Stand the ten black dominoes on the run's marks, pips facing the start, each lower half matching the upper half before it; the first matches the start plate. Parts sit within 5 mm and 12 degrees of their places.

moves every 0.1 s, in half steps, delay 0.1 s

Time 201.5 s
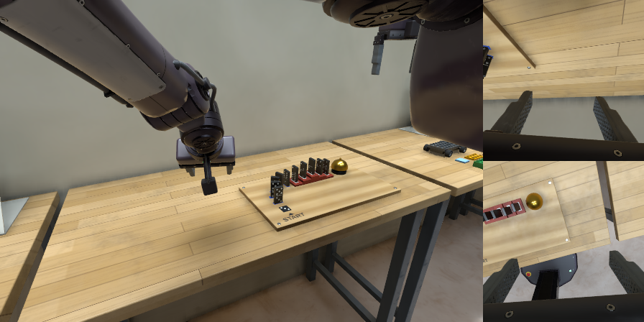C522 R606513434500600499598500522110e668437393 L482562388495571571400500493075e467475274

L484498501
L491498501
hold
hold
hold
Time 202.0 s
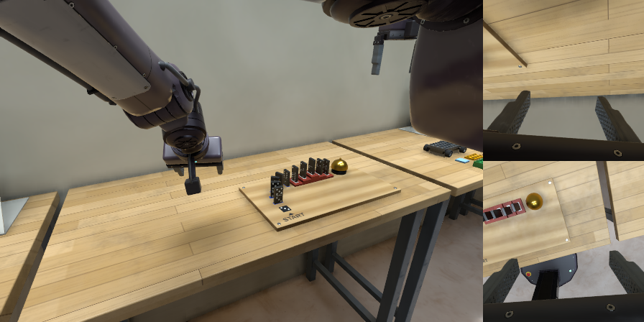C522 R606513434500600499598500522110e668437393 L477563388496571571400500495080e467475274

hold
hold
L502498499
hold
L503498501
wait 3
L501498497
hold
hold
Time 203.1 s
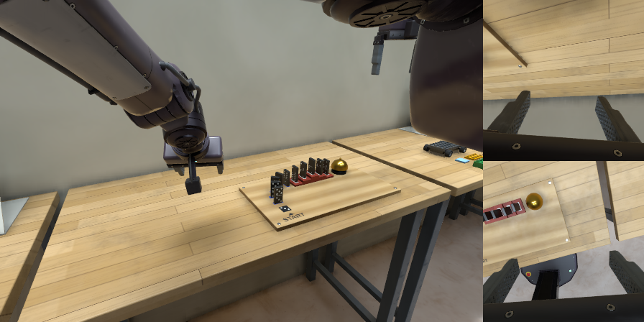C522 R606513434500600499598500522110e668437393 L477563389496571571400500495080e467475274

hold
hold
hold
hold
hold
